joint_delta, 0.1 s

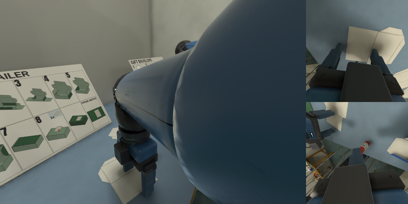R joints -11 -1 93 31 -103 -19, 354 -50 126, -30 46 -84, 46 -70 -55, 0. L joints -16 -19 96 -1 -75 107, 302 154 23, 4 0 -100, 100 1 4, 76. Torso joints 801. Base. Camera 70 285 321, 73 -58 -35, -63 -78 -2

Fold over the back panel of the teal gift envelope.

R500501498500501500501 L532499502531508457500 B500500500
